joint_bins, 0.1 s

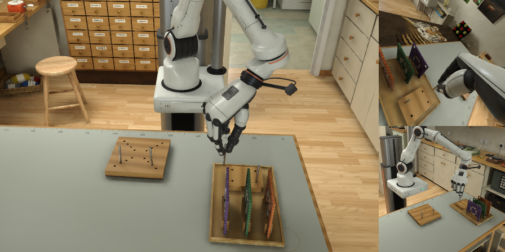R joints -27 21 95 -64 82 83, 633 137 136, 1 -1 -100, 45 -89 1, 0, tips 21 55 176, 23 77 178, 9 64 89, -15 60 80, -31 59 72. Torso joints 455. Base. Camera 1461 37 772, -83 0 -56, 0 100 1

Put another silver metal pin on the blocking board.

130 121 138 127 124 132 0 128 128 128 128 128 128 128 128 128 128 128 128 128 128 128 128 128 128 128
